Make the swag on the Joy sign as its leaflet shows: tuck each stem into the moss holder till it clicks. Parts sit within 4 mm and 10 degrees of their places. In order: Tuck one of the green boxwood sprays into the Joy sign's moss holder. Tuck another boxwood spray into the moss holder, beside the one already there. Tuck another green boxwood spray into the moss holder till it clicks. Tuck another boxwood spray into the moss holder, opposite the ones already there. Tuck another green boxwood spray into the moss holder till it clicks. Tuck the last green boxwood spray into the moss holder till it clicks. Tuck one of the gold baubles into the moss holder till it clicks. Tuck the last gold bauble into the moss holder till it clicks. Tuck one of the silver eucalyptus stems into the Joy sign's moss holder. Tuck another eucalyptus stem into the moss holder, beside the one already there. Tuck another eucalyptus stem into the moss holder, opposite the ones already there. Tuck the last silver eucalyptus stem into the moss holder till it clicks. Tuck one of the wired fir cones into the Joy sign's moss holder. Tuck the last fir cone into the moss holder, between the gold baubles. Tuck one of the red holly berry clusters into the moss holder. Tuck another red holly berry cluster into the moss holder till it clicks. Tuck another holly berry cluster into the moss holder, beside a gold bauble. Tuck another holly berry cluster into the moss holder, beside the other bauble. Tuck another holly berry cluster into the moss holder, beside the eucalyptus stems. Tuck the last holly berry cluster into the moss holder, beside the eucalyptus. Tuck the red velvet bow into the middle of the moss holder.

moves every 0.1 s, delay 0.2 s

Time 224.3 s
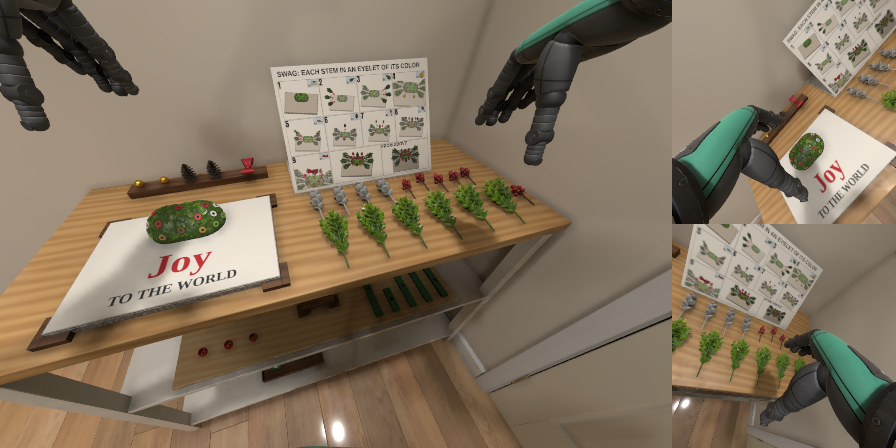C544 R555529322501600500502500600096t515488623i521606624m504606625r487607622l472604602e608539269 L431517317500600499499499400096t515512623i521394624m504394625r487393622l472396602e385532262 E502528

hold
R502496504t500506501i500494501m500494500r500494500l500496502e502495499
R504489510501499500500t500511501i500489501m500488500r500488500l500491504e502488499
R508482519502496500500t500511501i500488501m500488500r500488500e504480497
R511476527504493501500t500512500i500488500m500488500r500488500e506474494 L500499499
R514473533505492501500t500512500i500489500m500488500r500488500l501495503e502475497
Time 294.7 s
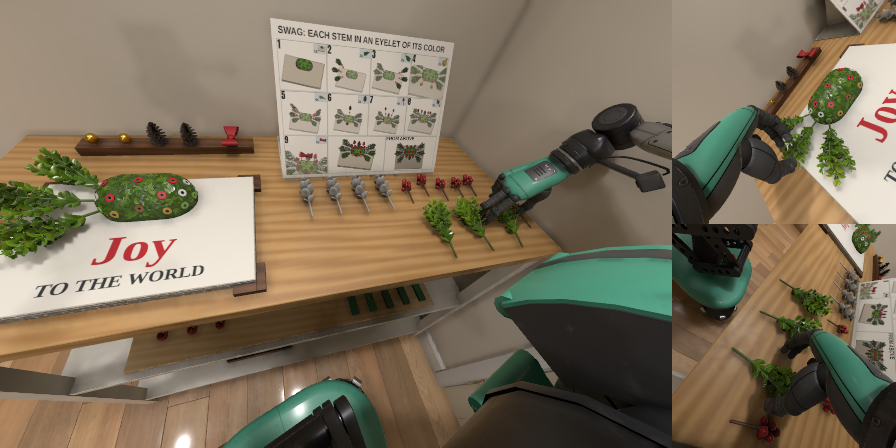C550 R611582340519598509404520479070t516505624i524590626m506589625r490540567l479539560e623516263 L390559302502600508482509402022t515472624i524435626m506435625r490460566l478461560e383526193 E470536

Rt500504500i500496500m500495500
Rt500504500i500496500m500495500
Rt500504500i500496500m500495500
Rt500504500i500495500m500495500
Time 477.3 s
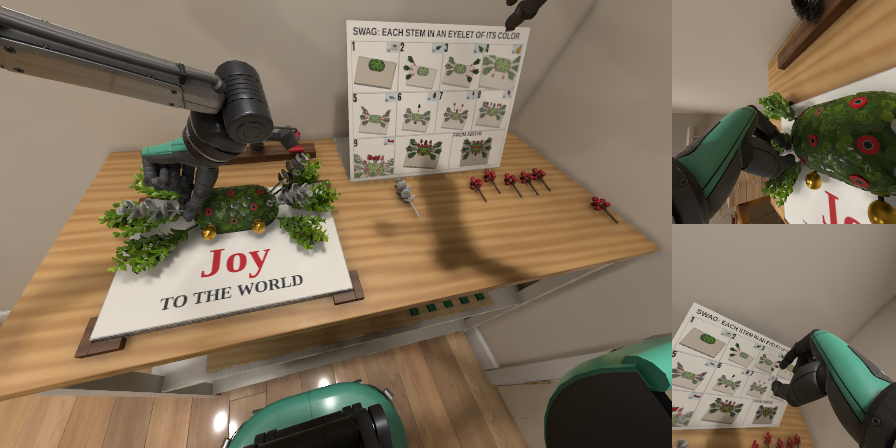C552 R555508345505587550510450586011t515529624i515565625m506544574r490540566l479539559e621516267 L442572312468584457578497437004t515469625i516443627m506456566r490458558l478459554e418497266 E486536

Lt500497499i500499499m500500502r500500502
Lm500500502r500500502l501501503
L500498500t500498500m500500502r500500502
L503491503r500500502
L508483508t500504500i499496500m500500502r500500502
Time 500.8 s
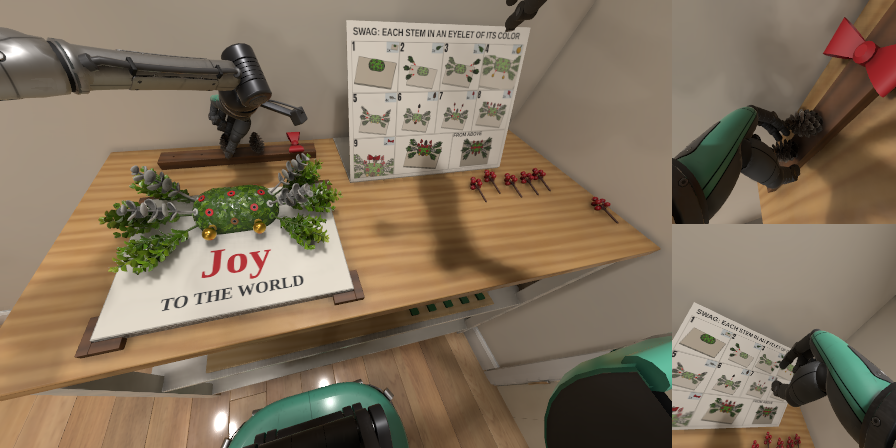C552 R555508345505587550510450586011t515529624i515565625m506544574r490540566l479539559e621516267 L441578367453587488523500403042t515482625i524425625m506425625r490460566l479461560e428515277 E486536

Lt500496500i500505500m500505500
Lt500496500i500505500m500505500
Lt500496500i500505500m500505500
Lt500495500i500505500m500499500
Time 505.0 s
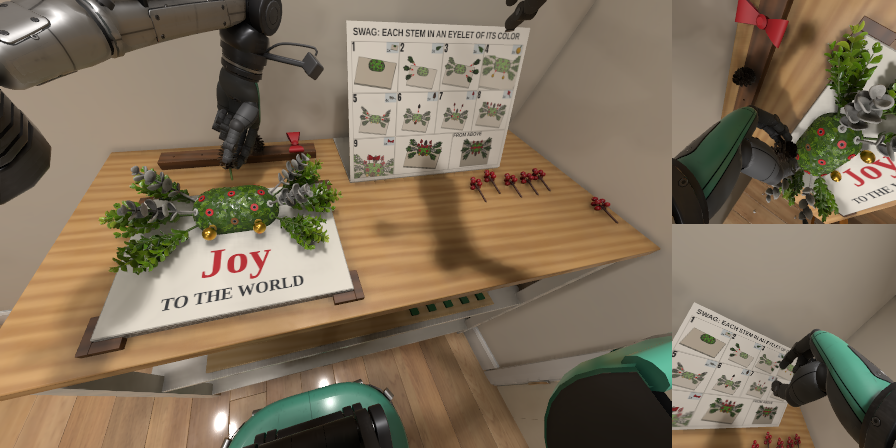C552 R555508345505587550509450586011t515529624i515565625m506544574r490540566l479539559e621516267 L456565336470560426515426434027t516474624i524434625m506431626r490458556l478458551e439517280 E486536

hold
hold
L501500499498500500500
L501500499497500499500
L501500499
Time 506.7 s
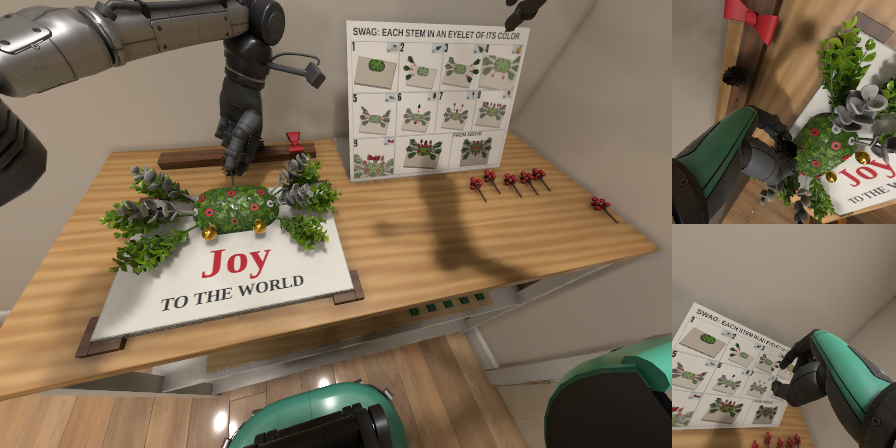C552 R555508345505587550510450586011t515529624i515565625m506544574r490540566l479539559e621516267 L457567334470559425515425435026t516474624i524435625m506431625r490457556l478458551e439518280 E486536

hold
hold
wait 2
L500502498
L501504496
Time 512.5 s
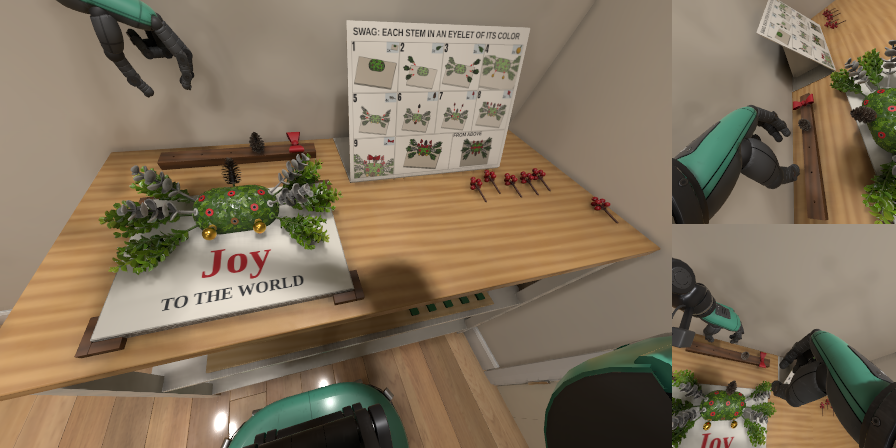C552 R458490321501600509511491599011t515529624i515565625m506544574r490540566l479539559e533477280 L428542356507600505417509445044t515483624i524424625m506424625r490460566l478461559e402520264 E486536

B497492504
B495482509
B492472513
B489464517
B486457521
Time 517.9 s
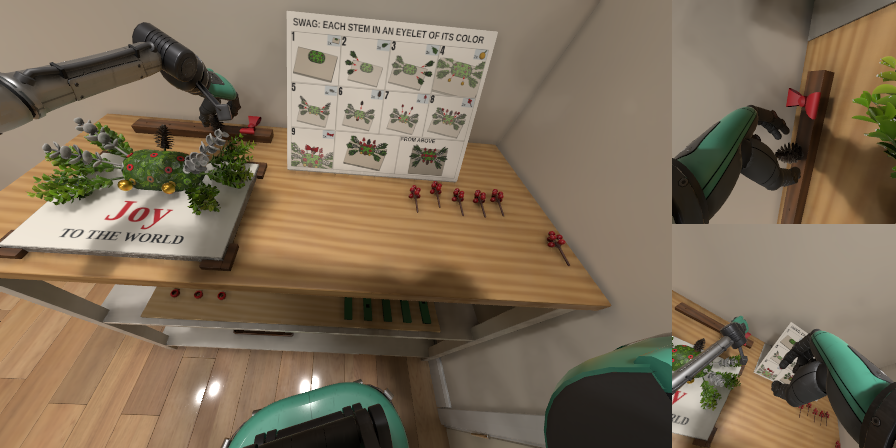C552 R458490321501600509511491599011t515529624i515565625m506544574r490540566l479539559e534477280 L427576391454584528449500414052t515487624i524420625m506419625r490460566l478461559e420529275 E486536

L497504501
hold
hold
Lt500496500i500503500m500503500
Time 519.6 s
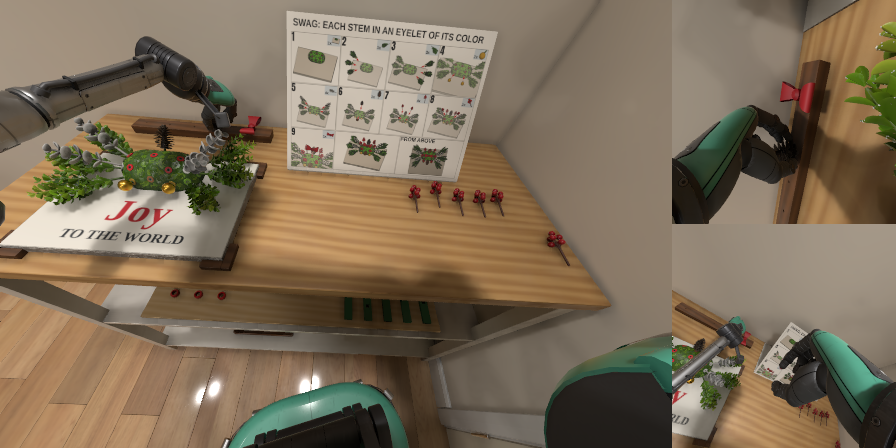C552 R458490321501600509511491599011t515529624i515565625m506544574r490540566l479539559e533477280 L425579392453584528449500414029t515474625i524433626m507427626r490460566l478461559e421531276 E486536

Lt501483495i499508497m500509497
L500495500i499508498r500500497l501500497
L500491500m500509497r500500497l500500498
L500484500l500500498
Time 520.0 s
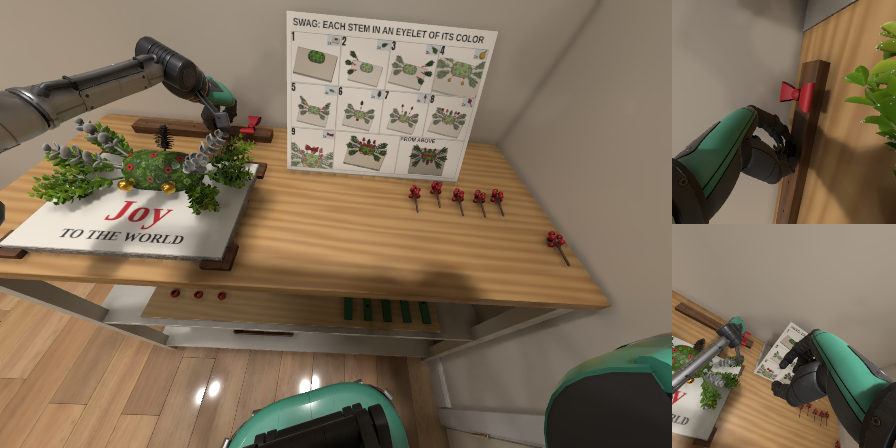C552 R458490321501600509511491599011t515529624i515565625m506544574r490540566l479539559e534477280 L425578392453584528449500414026t515472624i524434625m506428625r490460562l479461556e421531276 E486536

L500480499r500500497l500500498
L500480499
L500483500r500499497l500499498
L501490500
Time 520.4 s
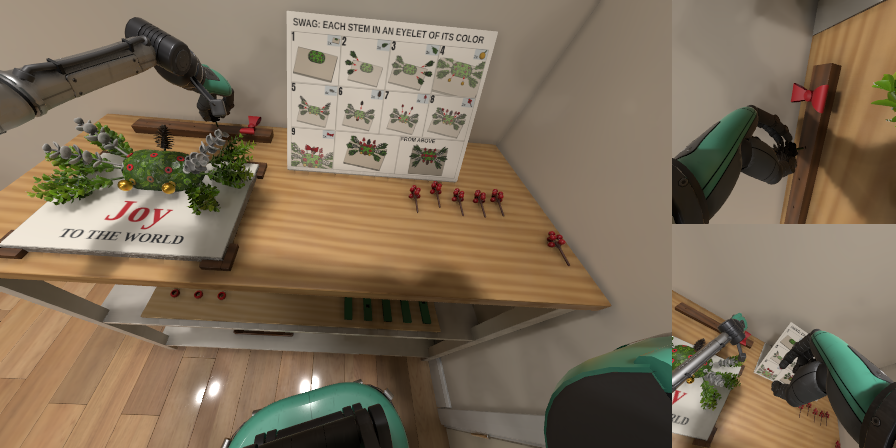C552 R458490321501600509511491599011t515529624i515565625m506544574r490540566l479539559e533477280 L425571392453584528448500414026t515472624i524434625m506428625r491460559l479461553e421528276 E486536

hold
Lr499499499l500499499
hold
hold
L499494492500499499500i499508498r500499499l500499499e488491495
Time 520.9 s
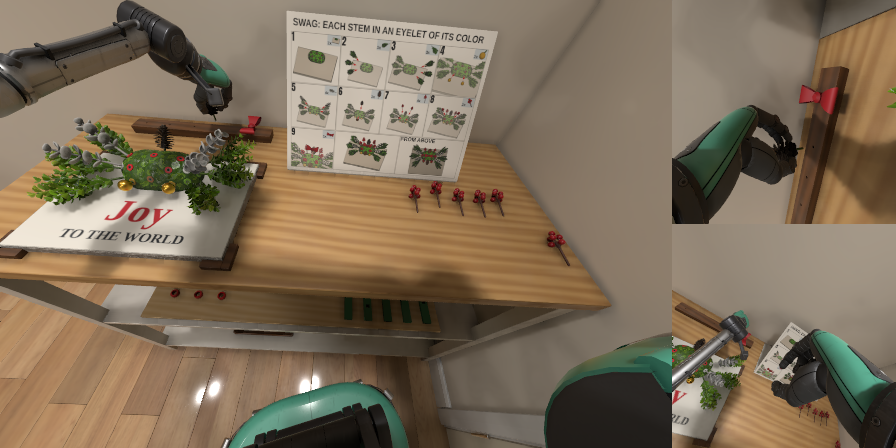C552 R458490321501600509511491599011t515529624i515565625m506544574r490540566l479539559e534477280 L425569392453584528449500414026t515472624i524434625m506428625r490459557l478459551e421527276 E486536

L498489483500497498500
L495485476501493494500
L495484473502489489500
L494485473504487487500
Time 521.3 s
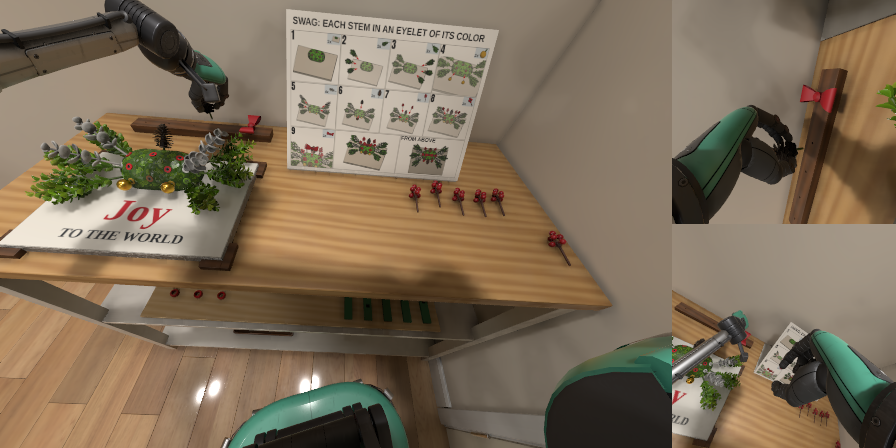C552 R458490321501600509511491599011t515529624i515565625m506544574r490540566l479539559e533477280 L425565386455585527453503412026t515472624i524435625m506428625r490458556l478458551e413522271 E486536

L494487474504486487500
L494489474505486488500
L494490474506486488500
L494492473506486488500
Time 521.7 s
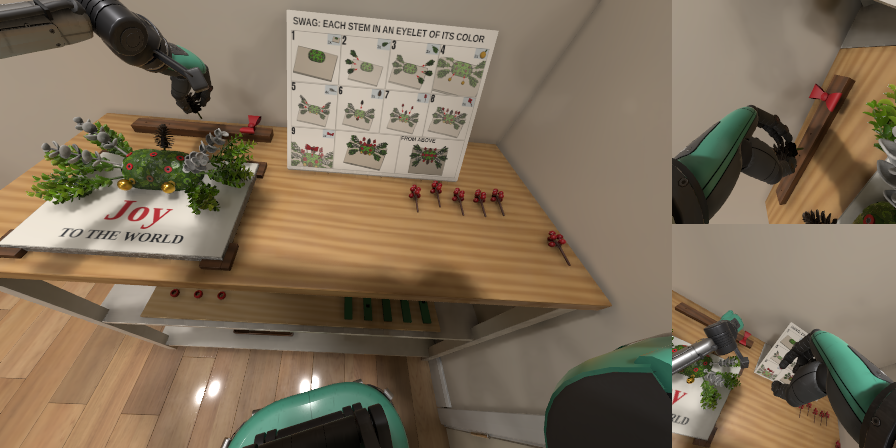C552 R458490321501600509511491599011t515529624i515565625m506544574r490540566l479539559e533477280 L423559375466591526472516405026t515472624i524435625m506428625r490458556l478458551e400520262 E486536

L494492473507486488500e479499477
L495494472508486489500e480500476
L495496472508486490500
L495499472509487490500
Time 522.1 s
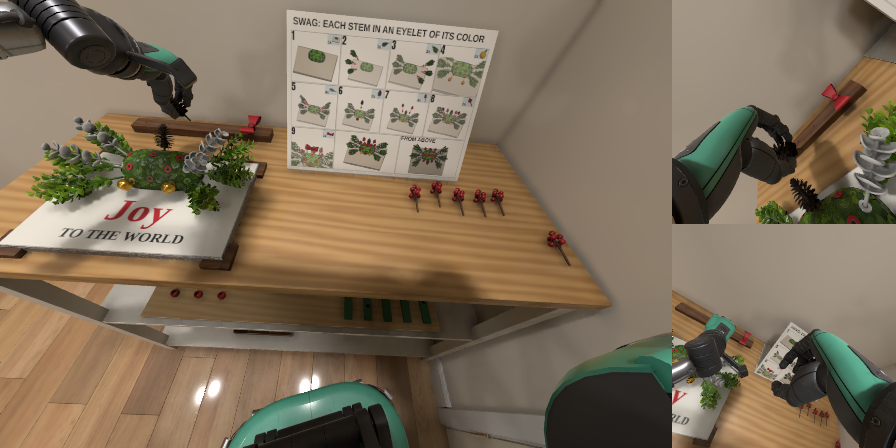C552 R458490321501600509511491599011t515529624i515565625m506544574r490540566l479539559e533477280 L421556364476592530495530405026t515472624i524435625m506428625r490458556l478458551e391520251 E486536

L494499472510487491500
L494501471510486492500
L495502471510486492500
L496503472511486493500
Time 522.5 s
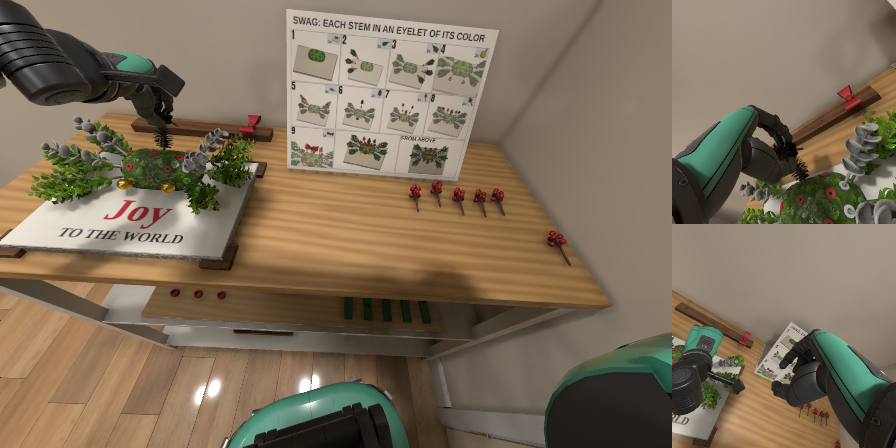C552 R458490321501600509511491599011t515529624i515565625m506544574r490540566l479539559e534477280 L419556350481589541521544413026t515472624i524435625m506428625r490458556l478458551e384524241 E486536

L496505472511486494500e493507484
L496508472511486495500e494507486
L496509473512486496500e496509490
L496512473512486497500e497512493
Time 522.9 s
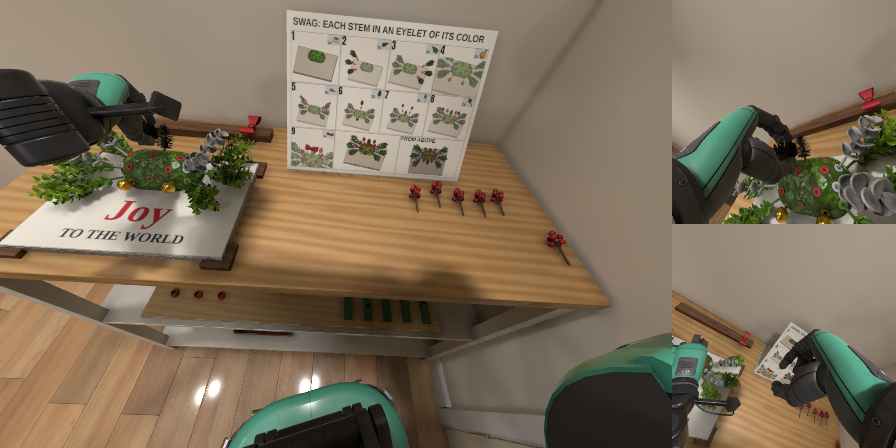C552 R458491321501600509511491599011t515529624i515565625m506544574r490540566l479539559e533477280 L417558339479583552541555428026t515472624i524435625m506428625r490458556l478458551e380528234 E486536

L496512474513486497500e499512496
L496514475513486498500e500512500
L496516475512486499500
L496521475509489500500
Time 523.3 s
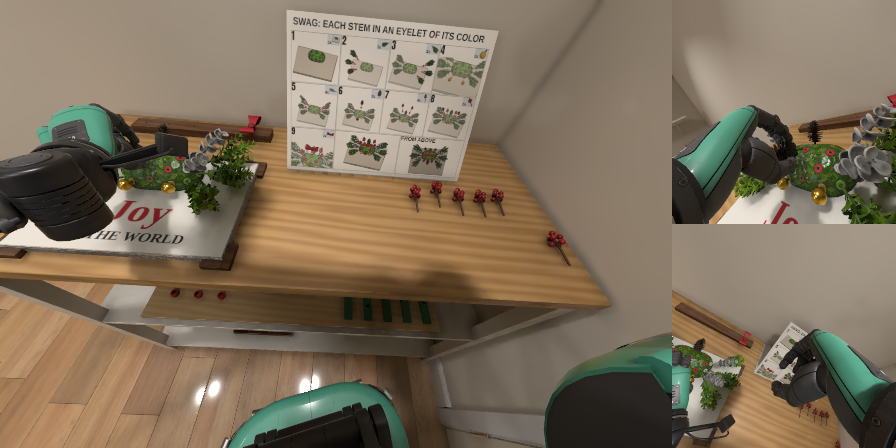C552 R458490321501600509511491599011t515529624i515565625m506544574r490540566l479539559e534477280 L416562330472574561554564446026t515472624i524435625m506428625r490458556l478458551e379532231 E486536

L496524478507492500500
L497521491
L499513504
L500507507
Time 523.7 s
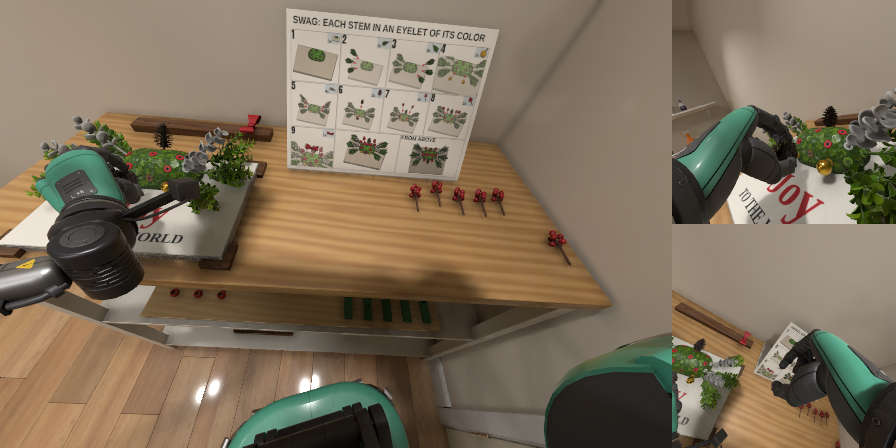C552 R458490321501600509511491599011t515529624i515565625m506544574r490540566l479539559e533477280 L414570322465567565560570460025t515472624i524435625m506428625r490458556l478458551e380537231 E486536

hold
hold
hold
Lt500485496r500499500
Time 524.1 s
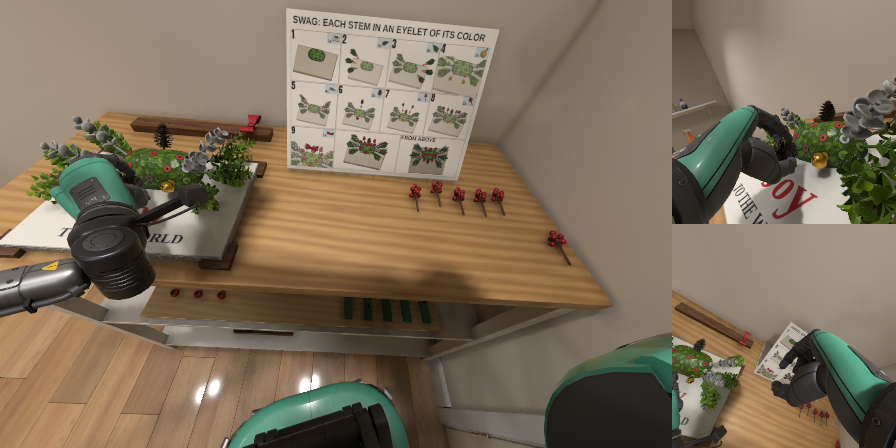C552 R458490321501600509511491599011t515529624i515565625m506544574r490540566l479539559e533477280 L414572323465568565560569460025t515472624i524435625m506428625r490458556l478458551e380538232 E486536

hold
hold
L502500500502500500500
L503500499504500500500
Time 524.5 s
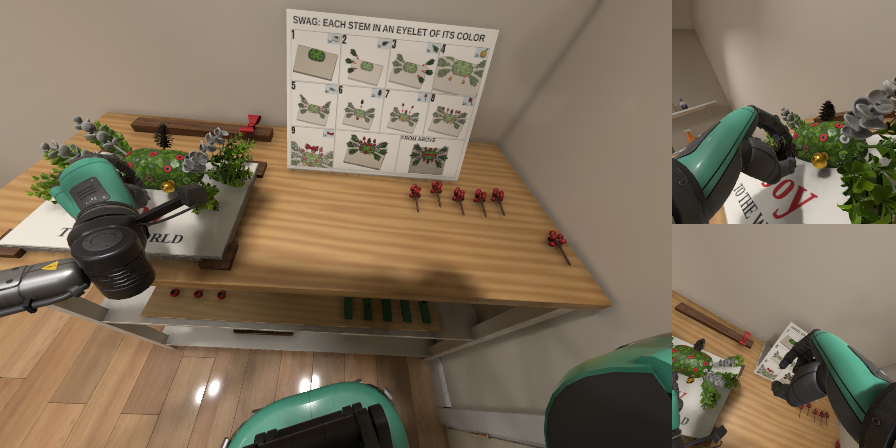C552 R458490321501600509511491599011t515529624i515565625m506544574r490540566l479539559e533477280 L414572323465568565560569460025t514472624i524436625m506428625r490457556l478458551e380538232 E486536

hold
hold
hold
hold
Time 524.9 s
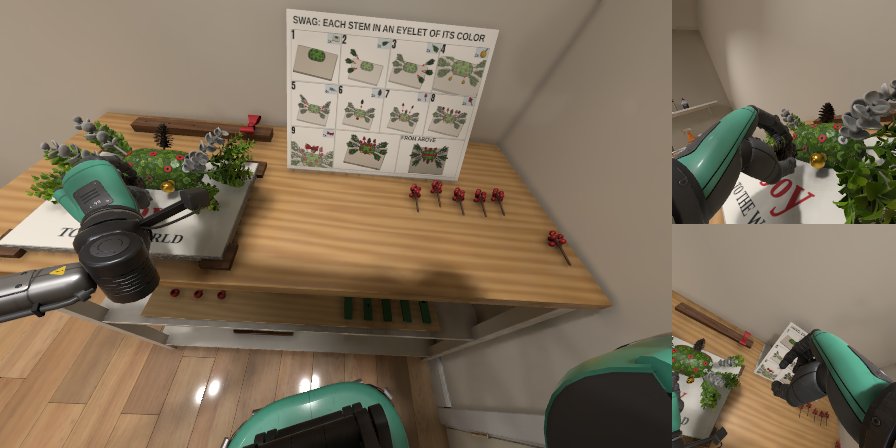C552 R458490321501600509511491599011t515529624i515565625m506544574r490540566l479539559e533477280 L415572323465565567560571462025t514472624i524436625m506428625r490457556l478458551e380539233 E486536

hold
L500500502
L500501503501500500500
L500501504
L500501503
L500501503
L500502503
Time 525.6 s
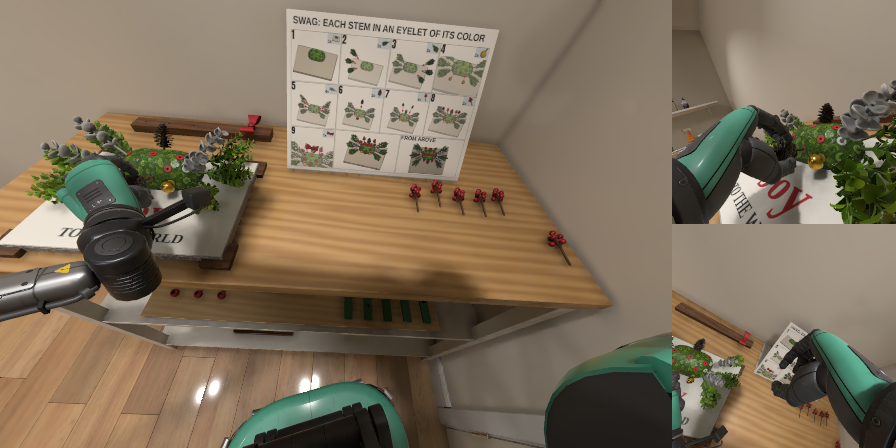C552 R458490321501600509511491599011t515529624i515565625m506544574r490540566l479539559e533477280 L415572325465565567560571463025t514472624i524436625m506428625r490457556l478458551e381539234 E486536

hold
Lt502484496i498508498m501509498
hold
hold
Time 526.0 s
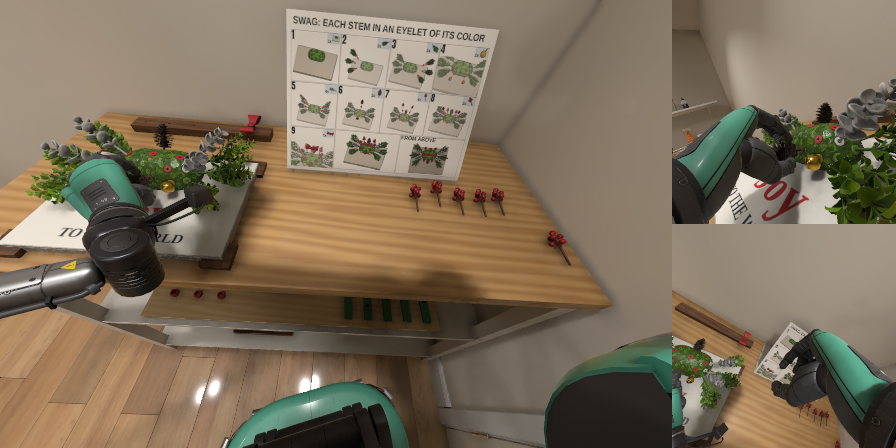C552 R458490321501600509511491599011t515529624i515565625m506544574r490540566l479539559e533477280 L415573326465565567560571463025t514472624i524436625m506428625r490457556l478458551e381540234 E486536

hold
L501501503
L501502506
L500502506
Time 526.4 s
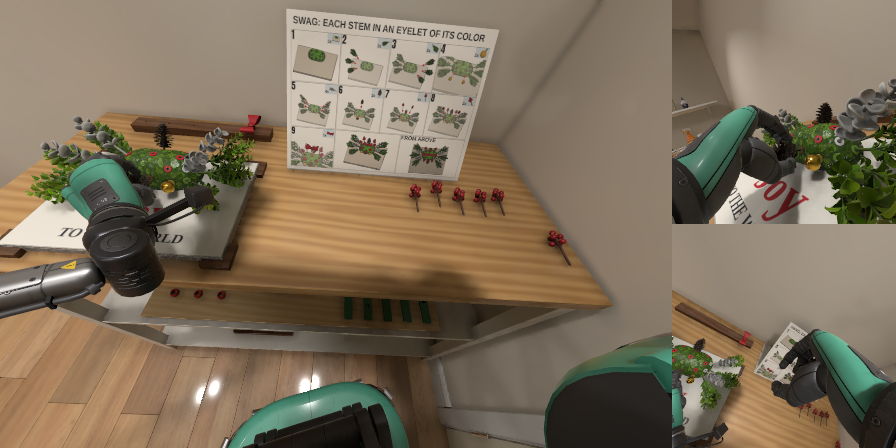C552 R458490321501600509511491599011t515529624i515565625m506544574r490540566l479539559e533477280 L415573327465565567560571463026t514473624i523436625m507428626r490457556l478458551e381540235 E486536

L500502505e502497504
L500502504
L500501503t503484496i499507497m499509497
hold
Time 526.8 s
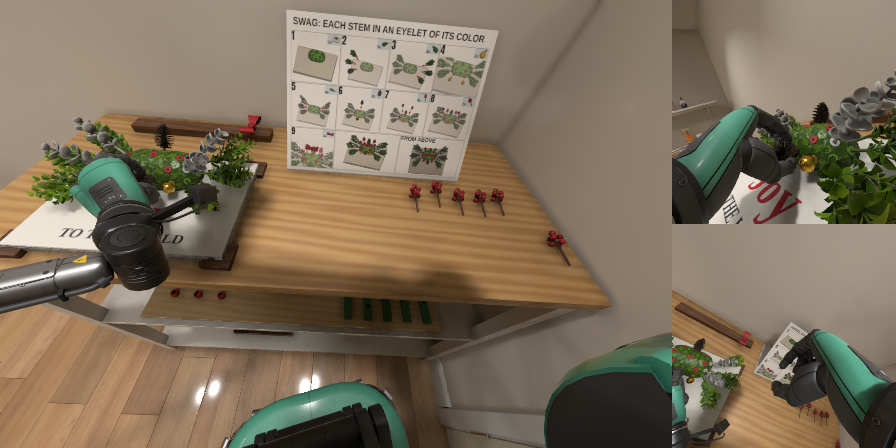C551 R458491321501600509511491599011t515529624i515565625m506544574r490540566l479539559e533477281 L415575329465565568560571463026t514473624i523436625m507429626r490457556l478458551e382540237 E486536

hold
hold
hold
hold
hold
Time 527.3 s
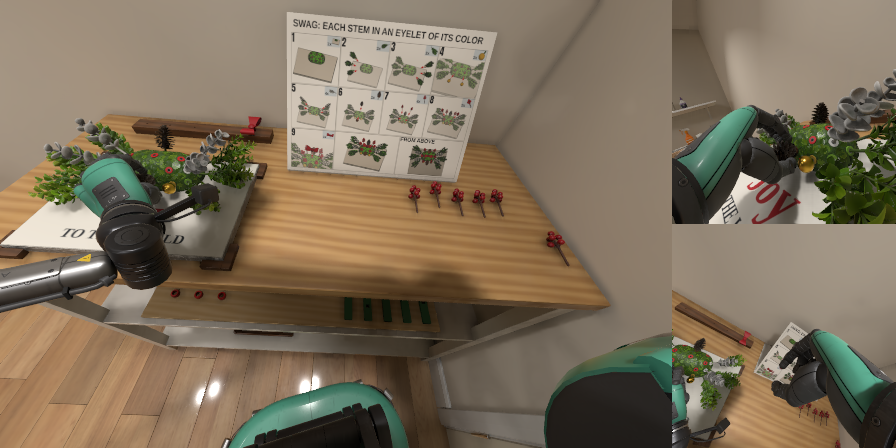C551 R458491321501600509511491599011t515529624i515565625m506544574r490540566l479539559e533477281 L415575329465565567560571463027t514473624i524436624m506428625r490457556l478458551e382540237 E486536

Lt503488497i499505499m500507498
Lt501496499i500502499m500502499
Lt500501500i500499500m500499500
Lt500501500i500499500m500499500
Lt500502500i500498500m500498500
L500500499t500502500i500498500m500498500
Lt500507500i500493500m500495500r500501501l500501501
Lt500507500i500491501r500502504
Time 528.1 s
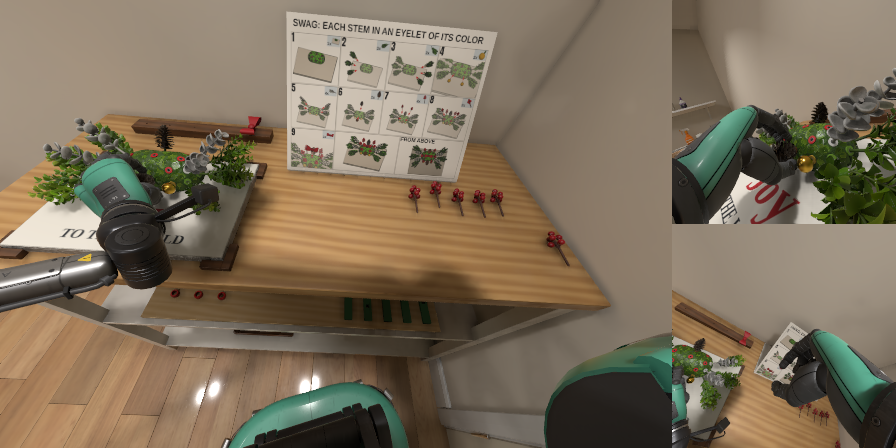C552 R458491321501600509511491599011t515529624i515565625m506544574r490540566l479539559e534477280 L415575329465565567560571463031t514475624i524433624m506426625r490457556l478458551e382540237 E486536

Lt501506500m500499500l501502505
Lr500501507l501501504
R500499501501500500500 L501498499l501501506
R498498506504500500500 L503493493r500500504
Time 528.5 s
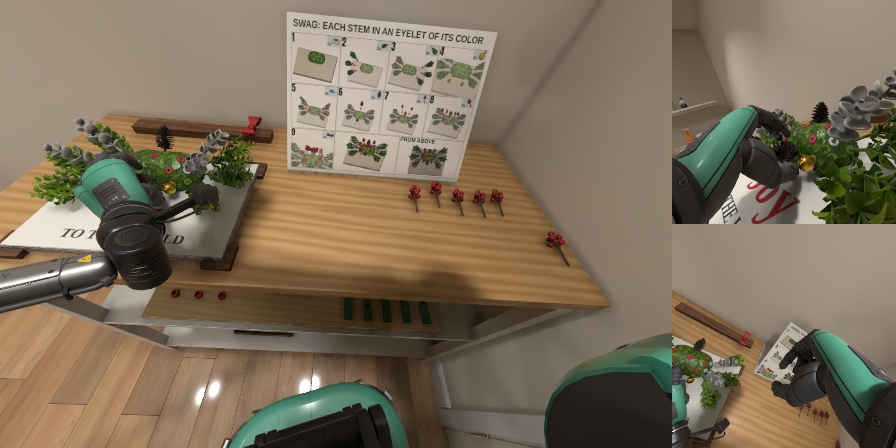C552 R458491321501600509511491599011t515529624i515565625m506544574r490540566l479539559e534477281 L415575329465565567560571463044t515482624i524425625m506423626r490459561l479460555e382540237 E486536

R496497512508500499500 L507486488r500500502l500501503
R494498517513500498500 L515476487499500500500r500500502
R493500519516500498500 L522467491497501500500l500500501
R493501520518500498500 L528461499494503500500e506484517
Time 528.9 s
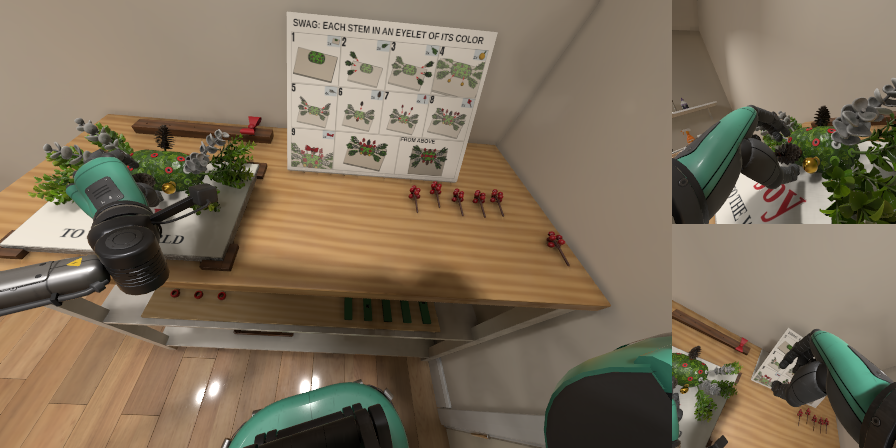C551 R456490327502597522510477597011t515529624i515565625m506544574r490540566l479539559e533477280 L419568325465566567560571462044t515483624i524424625m506424626r490459566l478461559e382539236 E486536

R493502520518500498500 L532460508491504500500e511480526
R493502520517500498500e497507506 L536463514490504500500e517481533
R494502518514500498500e496510509 L541469517489504501500e524484537
R496501511508500499500e497507507 L545479519489505501500e530486540
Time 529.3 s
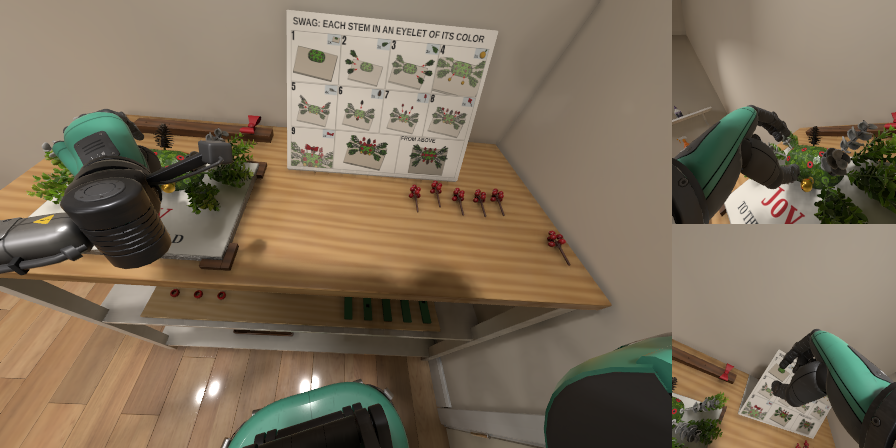C552 R453490335505590543509457590011t515529624i515565625m506544574r490540566l479539559e531478281 L431553327468573561558566452044t515483624i524424625m506424626r490459566l479461559e386531246 E486536

L549489520489505501500e533490539
R500499500501500500500 L550499520490505501500e539495538
R501499500 L549507519490505502500e539498533
L545515518491505502500e537502528
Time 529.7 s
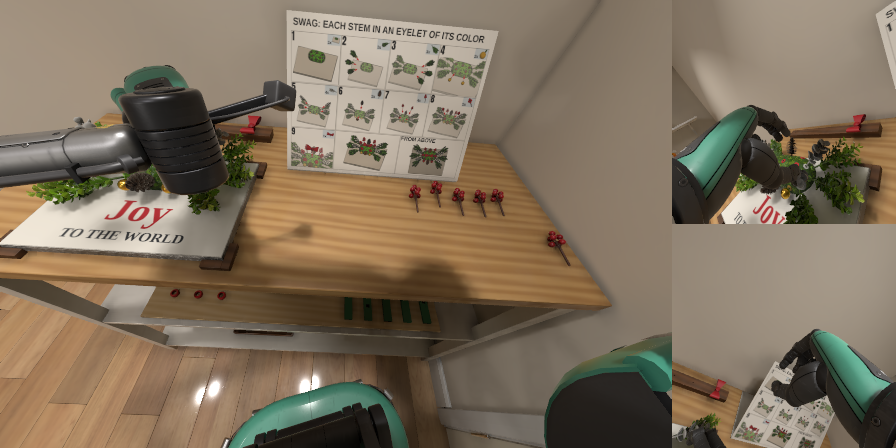C552 R452490338506587550509450586011t515529624i515565625m506544574r490540566l479539559e530480282 L454549336471582549553556437044t515483624i524424625m506424626r490459566l479461559e400527263 E486536

L540518517492504502500e535504523
L532518514494503501500e529506517
L524513510
L514508504
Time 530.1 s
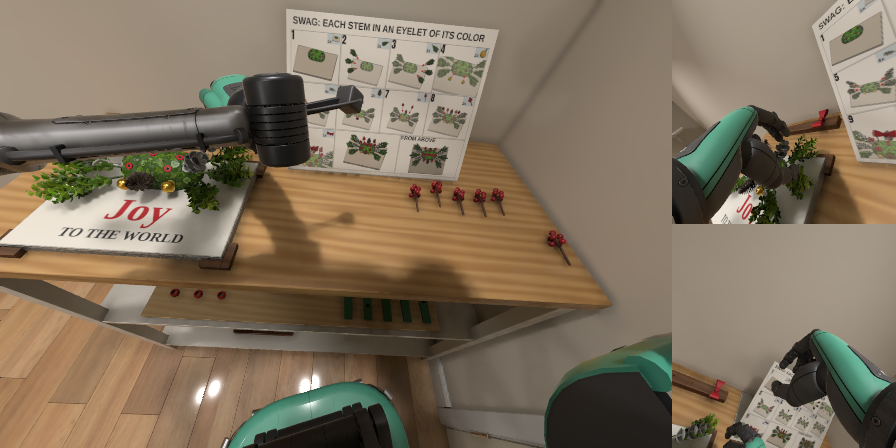C552 R452490338506587550509450586011t515529624i515565625m506544574r490540566l479539559e531480282 L468555342471586542549550429044t515483624i524424625m506424626r490459566l479461559e415528273 E486536

hold
L500500500
hold
hold
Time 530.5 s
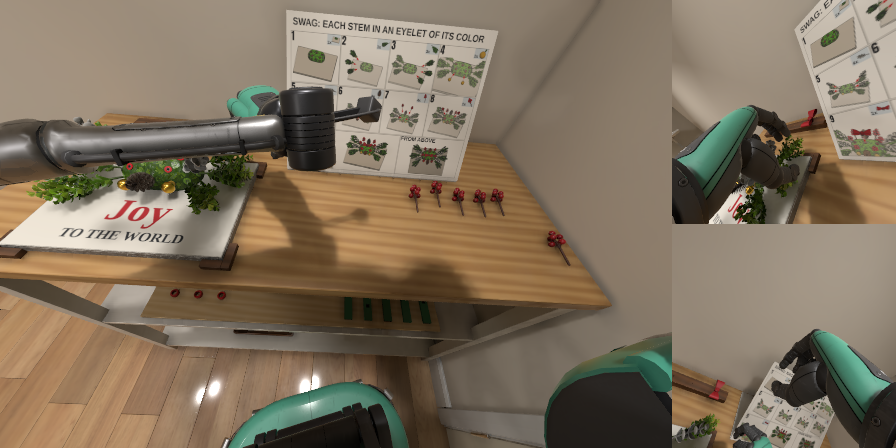C552 R452490338506587550509450586011t515529624i515565625m506544574r490540566l479539559e531480282 L471557344472586542549550429044t515483624i524424625m506424626r490459566l479461559e418529275 E486536

B500500494
B499499484
B499499472
B498499461
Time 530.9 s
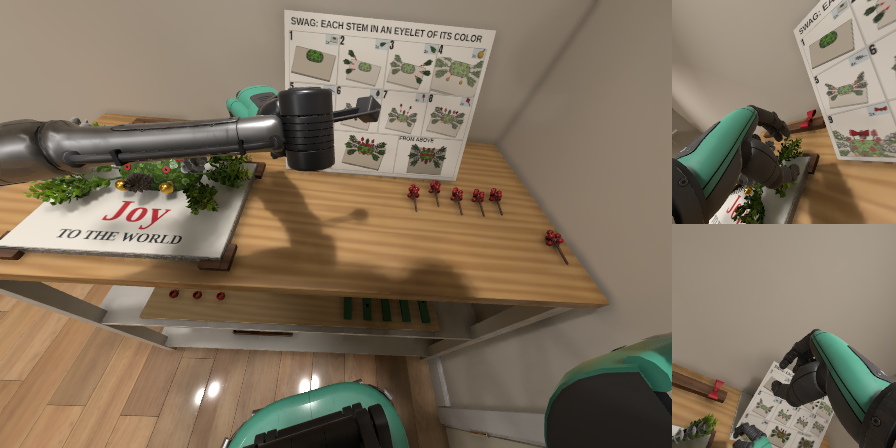C552 R452490338506587550509450586011t515529624i515565625m506544574r490540566l479539559e531480282 L471558344472586542549550429044t515483624i524424625m506424626r490459566l479461559e418529274 E486536

B498499451
B497499442
B497499434
B497498427
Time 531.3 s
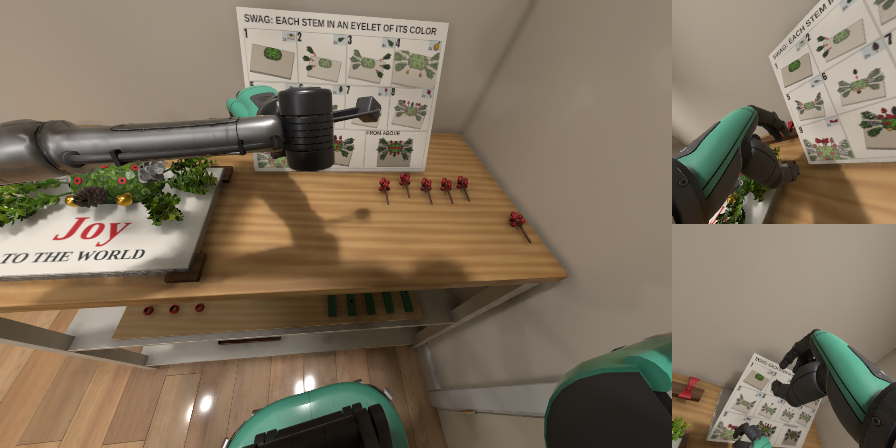C552 R452490338506587550509450586011t515529624i515565625m506544574r490540566l479539559e529480283 L471558344472586542549550429044t515483624i524424625m506424626r490459566l479461559e416529272 E486536

B497498422
B496498419
B496498418
B496498419
